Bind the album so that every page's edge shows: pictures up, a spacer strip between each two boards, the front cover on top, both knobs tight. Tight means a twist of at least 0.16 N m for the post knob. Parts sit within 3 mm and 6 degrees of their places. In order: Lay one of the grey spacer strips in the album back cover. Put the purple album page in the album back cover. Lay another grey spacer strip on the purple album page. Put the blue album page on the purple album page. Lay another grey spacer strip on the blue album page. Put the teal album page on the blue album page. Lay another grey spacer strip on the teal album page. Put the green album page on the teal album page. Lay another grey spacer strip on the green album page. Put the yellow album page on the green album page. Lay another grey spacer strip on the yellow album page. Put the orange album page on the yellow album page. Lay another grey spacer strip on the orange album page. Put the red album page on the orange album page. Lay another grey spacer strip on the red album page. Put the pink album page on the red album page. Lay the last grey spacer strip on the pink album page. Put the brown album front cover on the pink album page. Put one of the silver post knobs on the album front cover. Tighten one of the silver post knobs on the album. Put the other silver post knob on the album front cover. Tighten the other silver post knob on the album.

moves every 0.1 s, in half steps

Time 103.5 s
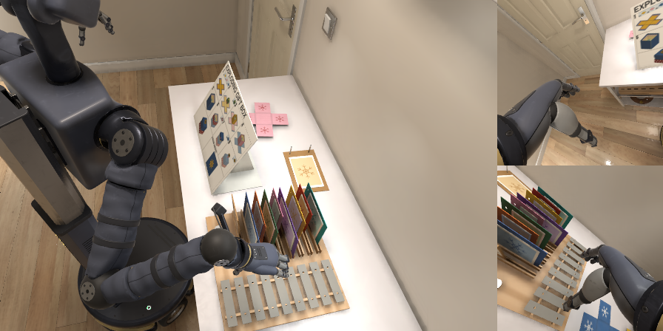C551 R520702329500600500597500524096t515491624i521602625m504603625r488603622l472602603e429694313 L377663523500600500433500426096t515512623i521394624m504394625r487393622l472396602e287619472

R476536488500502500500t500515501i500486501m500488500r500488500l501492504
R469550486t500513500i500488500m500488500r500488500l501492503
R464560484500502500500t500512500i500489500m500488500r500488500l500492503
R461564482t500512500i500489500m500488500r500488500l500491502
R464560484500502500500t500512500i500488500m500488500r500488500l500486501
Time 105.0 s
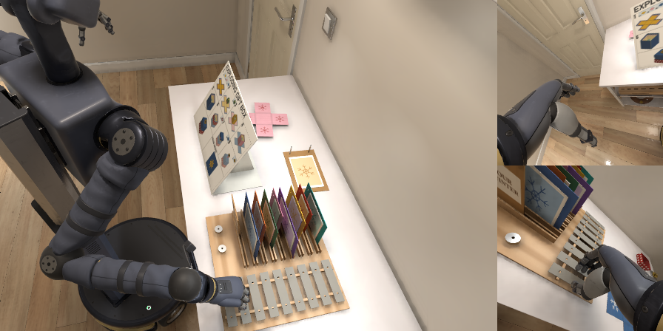C551 R501734321500600500598500522024t515528623i521566625m504569625r488570622l472572609e402694329 L377663523500600500433500426096t515512623i521394624m504394625r487393622l472396602e287619472

hold
Ri500501500
R500502500
R501506498499500498500e496494499
R500512494501500496500e493488496
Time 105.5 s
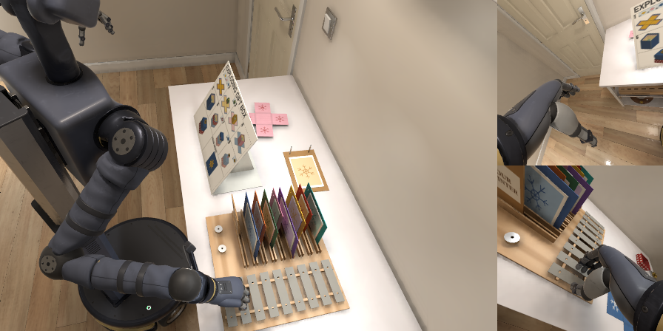C551 R502735321501600500598499522030t515525624i521569626m504569626r488570622l472572609e401694329 L377663523500600500433500426096t515512623i521394624m504394625r487393622l472396602e287619472

R500518492e493488496
R500522494501500496500e493492498
R501520496e494490495
R499518498e496490493
R499514498e497488490
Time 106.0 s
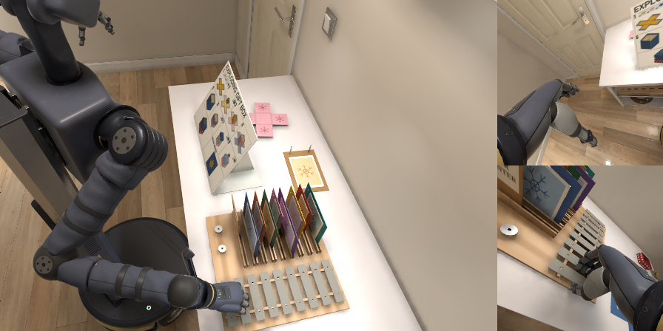C551 R502740320503600500597497522030t515525624i521569626m504569626r488570622l472572609e400691327 L377663523500600500433500426096t515512623i521394624m504394625r487393622l472396602e287619472

R500512500
R500506500e498492494
hold
hold
hold
